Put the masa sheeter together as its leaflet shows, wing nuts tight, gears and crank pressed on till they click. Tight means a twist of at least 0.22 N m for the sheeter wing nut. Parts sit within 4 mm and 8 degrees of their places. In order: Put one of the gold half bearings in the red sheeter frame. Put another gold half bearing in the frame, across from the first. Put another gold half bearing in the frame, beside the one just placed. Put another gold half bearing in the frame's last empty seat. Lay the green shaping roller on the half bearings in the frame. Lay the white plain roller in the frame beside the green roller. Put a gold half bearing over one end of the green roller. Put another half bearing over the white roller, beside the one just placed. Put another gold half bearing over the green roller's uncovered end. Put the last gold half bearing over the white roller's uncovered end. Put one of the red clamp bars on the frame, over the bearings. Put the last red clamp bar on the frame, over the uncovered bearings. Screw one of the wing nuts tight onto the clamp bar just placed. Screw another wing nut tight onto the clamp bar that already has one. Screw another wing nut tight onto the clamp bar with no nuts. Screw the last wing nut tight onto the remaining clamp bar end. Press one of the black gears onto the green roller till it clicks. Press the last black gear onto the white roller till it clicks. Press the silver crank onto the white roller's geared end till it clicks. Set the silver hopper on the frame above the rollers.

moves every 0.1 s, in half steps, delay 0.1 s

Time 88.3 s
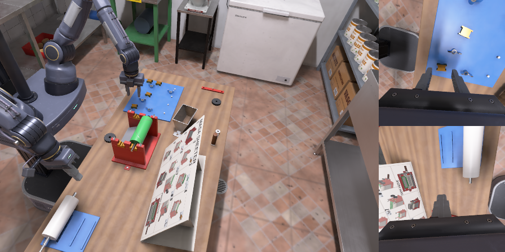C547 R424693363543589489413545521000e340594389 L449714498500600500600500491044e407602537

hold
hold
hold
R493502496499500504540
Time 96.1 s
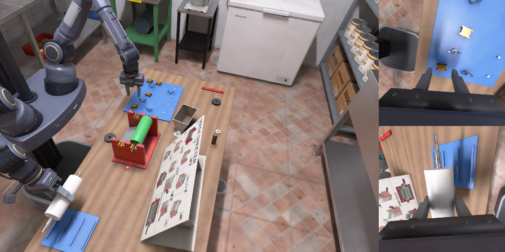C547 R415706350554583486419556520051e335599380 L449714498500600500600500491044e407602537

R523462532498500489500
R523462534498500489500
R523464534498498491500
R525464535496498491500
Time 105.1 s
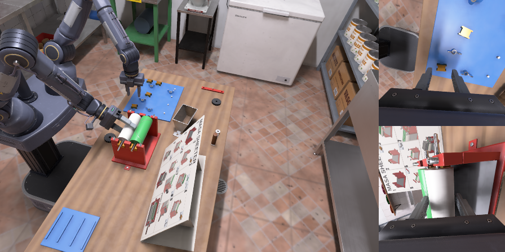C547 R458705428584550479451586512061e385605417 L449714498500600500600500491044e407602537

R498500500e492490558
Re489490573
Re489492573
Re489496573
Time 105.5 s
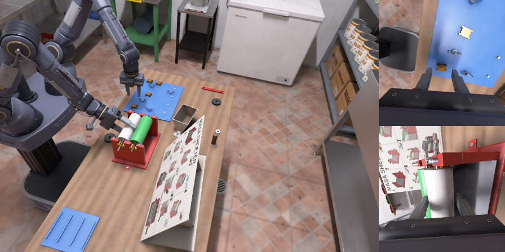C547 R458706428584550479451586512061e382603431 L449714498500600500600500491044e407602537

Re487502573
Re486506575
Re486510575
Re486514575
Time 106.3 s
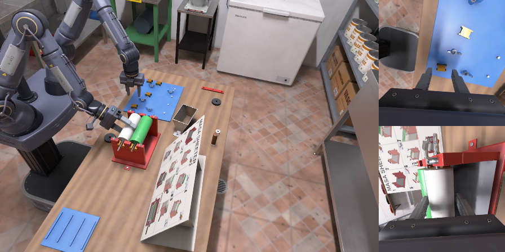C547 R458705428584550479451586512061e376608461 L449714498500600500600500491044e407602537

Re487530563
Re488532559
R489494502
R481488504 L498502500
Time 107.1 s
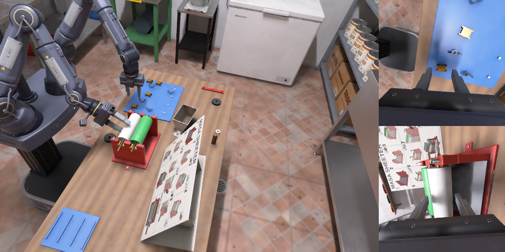C547 R450700430584550479451586512061e364608472 L449716498500600500600500491044e408602536

R465456483 L499508498
R474452471 L499508498
R483452461500502498500 L498506500
R485454453502504499500 L498506500
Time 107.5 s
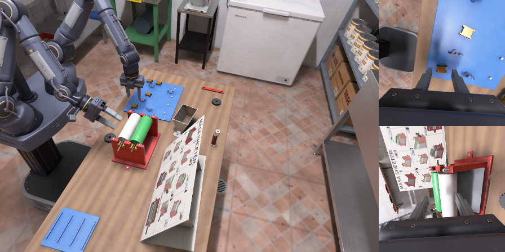C547 R444690424584550479451587512061e355599464 L449718498500600500600500491044e409603536

R483462449510512500500 L498506500
R483472442518520502500 L499508498
R486480439522524503500 L498508500
R486482437524524504500 L498508500
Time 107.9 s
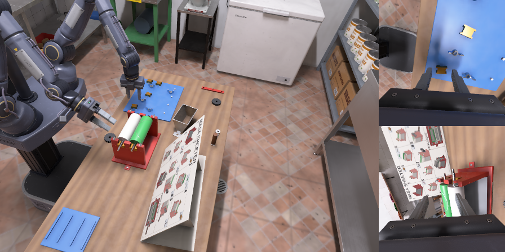C547 R441684412580554474452583528061e350592451 L449720498500600500600500491044e410604535

R484484439524524504500 L498506500
R482484436524526502500 L498506500
R482484436524526504500 L498508500
R484484439524524504500 L498508500
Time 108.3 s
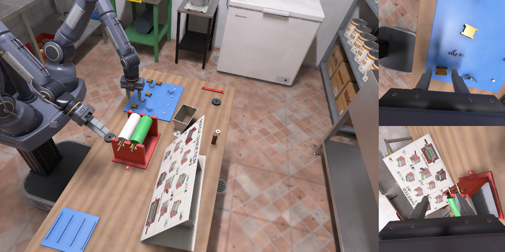C547 R438681399573561471458575551061e346588438 L449722498500600500600500491044e412605535

R484486439524524504500 L498506500
R482486438522524501500 L498506500
R482484438522526503500 L498508500
R483484440524526504500 L498508500
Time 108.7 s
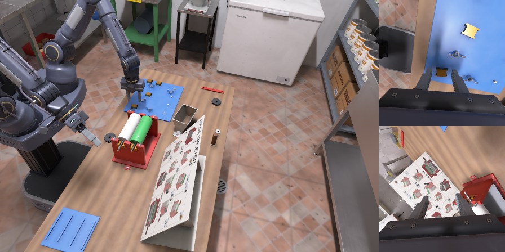C547 R435678385566568469467563570061e342587428 L449723498500600500600500491044e413605534

R483486440524524504500 L498508500
R482486438524524504500 L498508500
R481484440522524503500 L498506500
R483484442522526501500 L498506501
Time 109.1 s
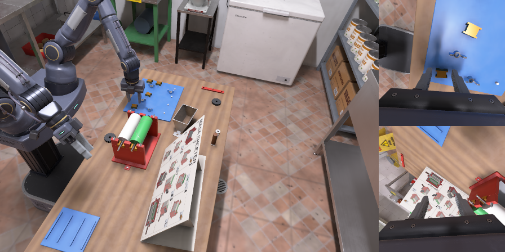C547 R432675372559576471480548585061e340587421 L449725497500600500600500491044e414606533

R483484442522524501500 L498508501
R481484440524524504500 L500508500
R481484440524524504500 L500508500
R485484443524524504500 L500508502
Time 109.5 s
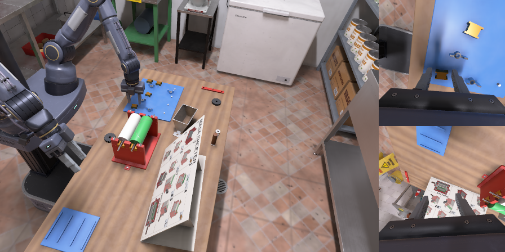C547 R429672360552582475495532595061e342587415 L449727497500600500600500491044e415607533

R483484442524526504500 L498508501
R482484444522524503500 L498506500
R484484445522524503500 L498506500
R485484443522524503500 L498508500
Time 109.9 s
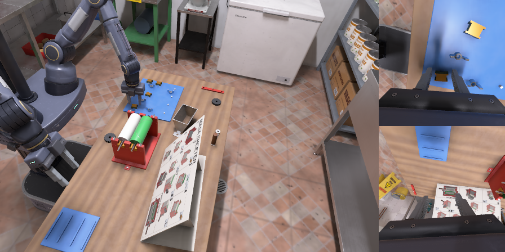C547 R426669347545587481512515598061e348589410 L449729497500600500600500491044e416608532

R486486447522522503500 L498508500
R487488458518518502500 L498506500
R489488469512514501500
R493492480508510500500 L498502501
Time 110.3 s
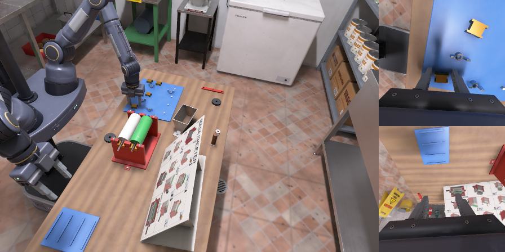C547 R423666337541590487526502597061e355591406 L449731497500600500600500491044e417609532

R495496488506506499500
R497498497502502500500
hold
hold
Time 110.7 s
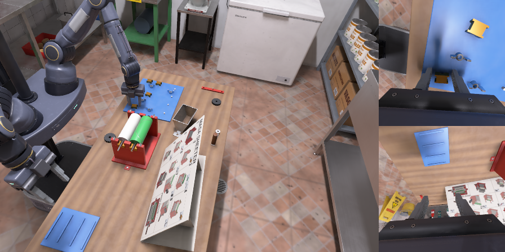C547 R423666336540591488528500596061e356592405 L449731497500600500600500491044e417609531

L500498502500500500494
hold
hold
hold
L498500500500500500494
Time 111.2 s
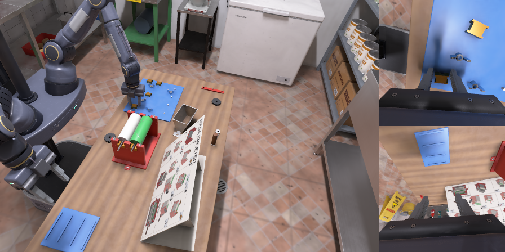C547 R423666336540591488528500596061e356592405 L449731497500600500600500491038e417609532

hold
L498498501500500500494
hold
L500498502500500500494
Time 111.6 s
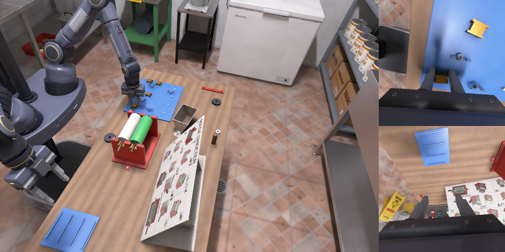C547 R423666336540591488528500596061e356592405 L449731497500600500600500491031e417609531

L500500500
hold
L498498500
hold
hold
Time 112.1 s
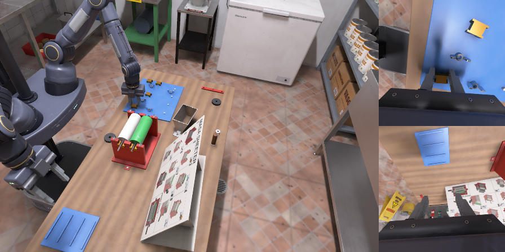C547 R423666336540591488528500596061e356592405 L449731497500600500600500491031e417609531

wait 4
L498490500
L498482500
L498480500
L498480500
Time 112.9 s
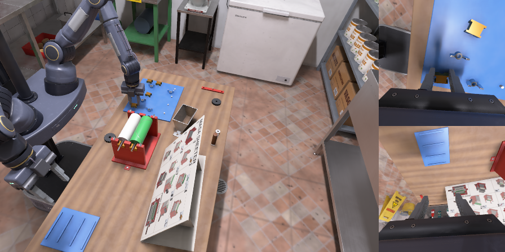C547 R423666336540591488528500596061e356592405 L449728497500600500600500491031e416608532

L500478502
L500480502
L498488501
hold
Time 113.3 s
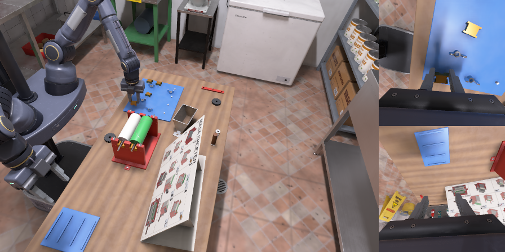C547 R423666336540591488528500596061e356592405 L449725497500600500600500491031e414606533

hold
hold
L502488500
L502478500
L504468499
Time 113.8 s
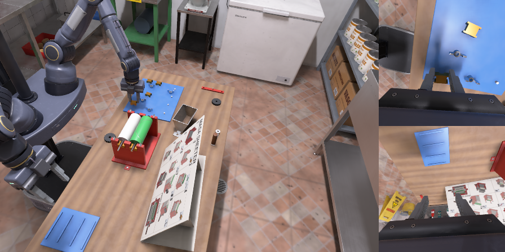C547 R423666336540591488528500596061e356592405 L450723497500600500600500491031e412605534

L507460498
L510454494
L513454487
L518462478500502500500
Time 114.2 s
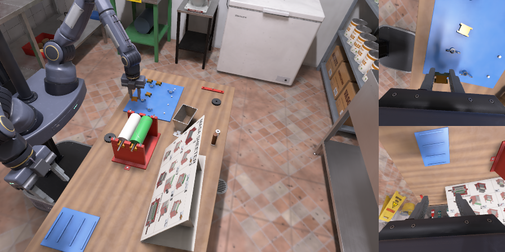C547 R423666336540591488528500596061e356592405 L452714496500600500600500491031e409603535

L522466468500504500500
L523472462500506500500
L524476460500506500500
L524476459498506500500
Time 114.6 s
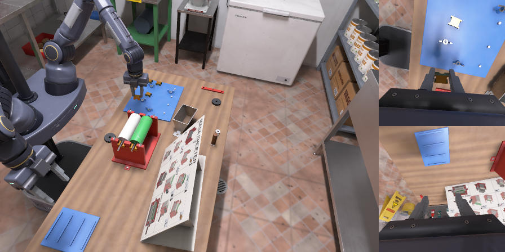C547 R423666336540591488528500596061e356592405 L457708489500600500599500488031e411604532

L524474459498506500500
L525474457500506498500
L527474457500506498500
L526474459500504500500
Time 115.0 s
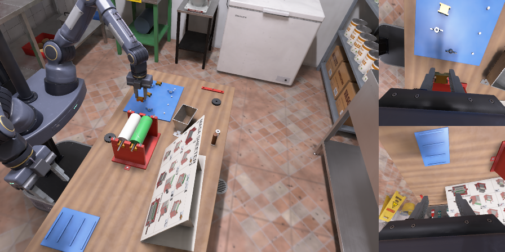C547 R423666336540591488528500596061e356592405 L462703479500600500599500483031e414606527

L526474461500504500500
L526476461500506500500
L524476460498506500500
L524476459498506500500
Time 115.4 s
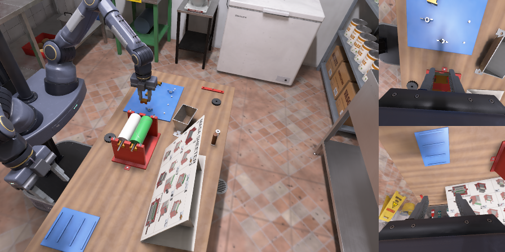C547 R423666336540591488528500596061e356592405 L469697471500600500598500479031e418609521

L522478458
L517482455500504498500
L512488451
L505494452
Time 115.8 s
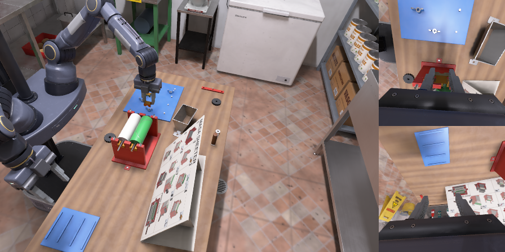C547 R423666336540591488528500596061e356592405 L473693461500600500597500476031e421612514

L502502455
L500508465
R500498502 L499510477
L498512489
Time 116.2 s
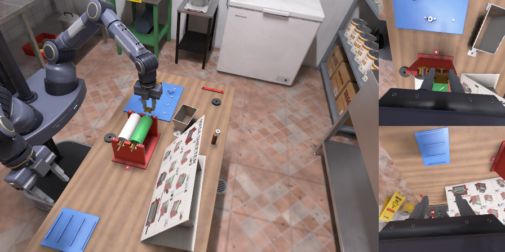C547 R423666336540591488528500596061e356592405 L474694452500600500597500476031e423615508

L499512498
L498508501
hold
hold
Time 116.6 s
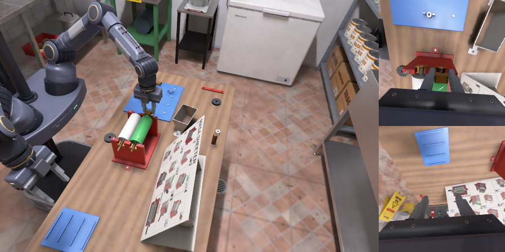C547 R423666336540591488528500596061e356592405 L474697451501600500597499476031e423616507

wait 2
L497500503500502500500
L495502503
hold
L498502501
L500502502
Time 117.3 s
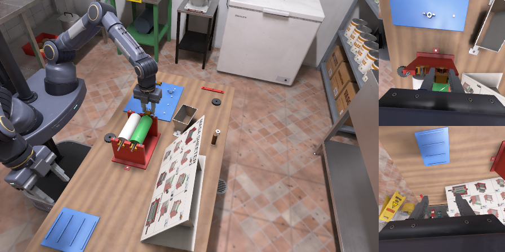C547 R423666336540591488528500596061e356592405 L474697451501600500597499475031e423616507

L499504504
L499506504
L498506501
L498504501
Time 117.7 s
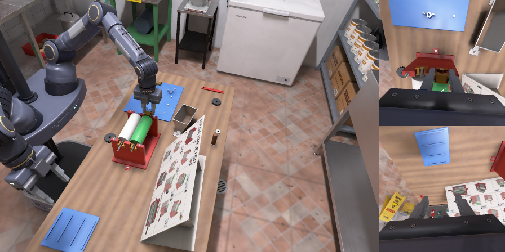C547 R423666336540591488528500596061e356592405 L474699451501600500597499475031e424616507

L498504501
L498506501
hold
hold
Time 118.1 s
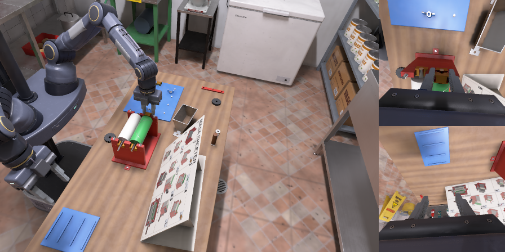C547 R423666336540591488528500596061e356592405 L474700451501600500597499476031e424617507

L498498501
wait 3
L500498502500500500514
L500498502500500500506
hold
hold
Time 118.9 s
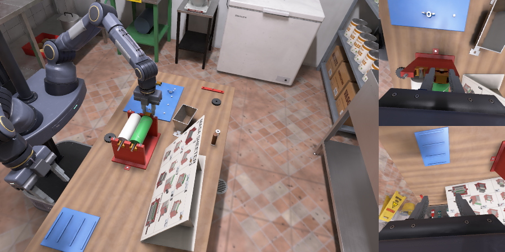C547 R423666336540591488528500596061e356592405 L474699451501600500597499476041e424617507

hold
hold
hold
hold
hold
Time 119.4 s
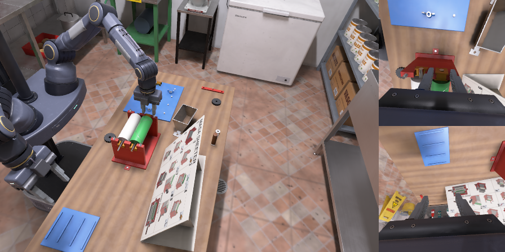C547 R423666336540591488528500596061e356592405 L474699451501600500597499476037e424617507

hold
L498500501
hold
hold
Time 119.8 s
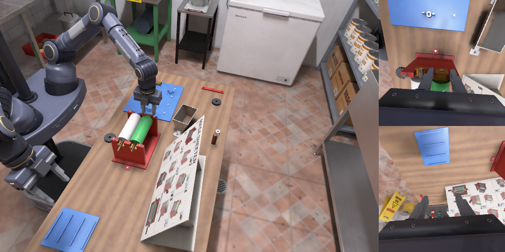C547 R423666336540591488528500596061e356592405 L474700451501600500597499476037e424617507

hold
L498488501
L497478503500502500508
L497474514
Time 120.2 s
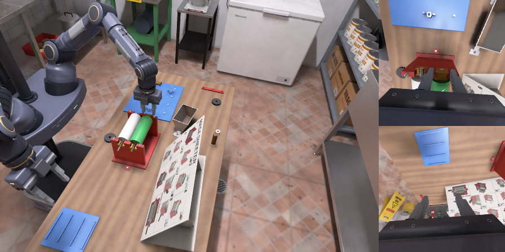C547 R423666336540591488528500596061e356592405 L473697451501600500597500475037e423616508

L495478528
L491488547500502500500
L487498563
L487506571500504500500
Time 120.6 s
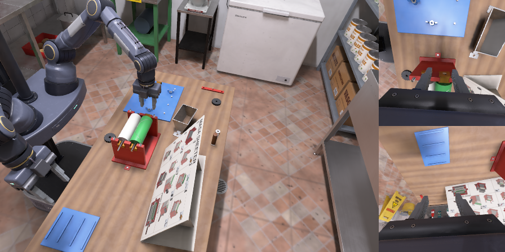C547 R423666336540591488528500596061e356592405 L472695460501600500596499474045e421612515

L486510575
L484512574500504502500
L486512575500504502500
L489516573500504500500
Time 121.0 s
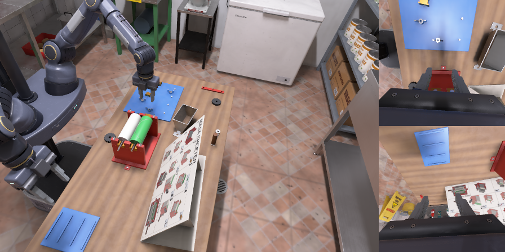C547 R423666336540591488528500596061e356592405 L469698476500600500596500471045e417608525

L491520574
R498498501 L491522570500504500500
L496526569
L496528569500504500500
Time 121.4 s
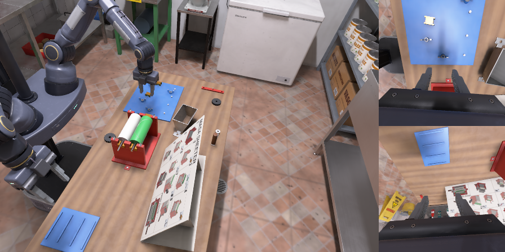C547 R423666336540591488528500596061e356592405 L468703491500600500595500468045e414606534

L496528569
L496528569500504500500
L498530567
L497530571500504500500
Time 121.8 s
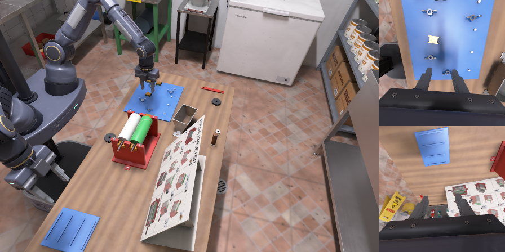C547 R423666336540591488528500596061e356592405 L467709506500600500594500466045e412606541

L494528567
L495530565500502500500
L496536559500504500500
L498546545
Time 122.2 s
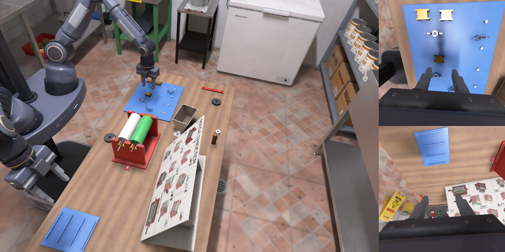C547 R423666336540591488528500596061e356592405 L466716519500600500593500463045e412608546

L497554528
L499554512
L497548503
L498536501
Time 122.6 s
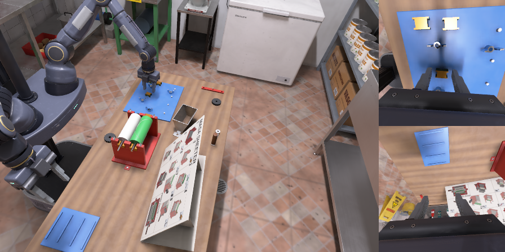C547 R423666336540591488528500596061e356592405 L466728523500600500593500463045e417613547

L498524501
L500512500
hold
L498498500
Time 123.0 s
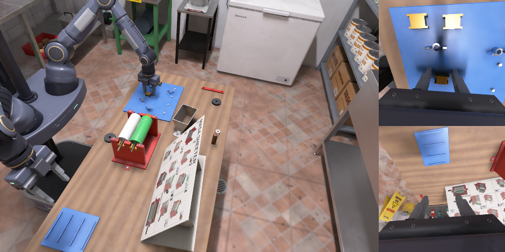C547 R423666336540591488528500596061e356592405 L466732523500600500593500463045e419615547

hold
hold
L500496500
L500494500
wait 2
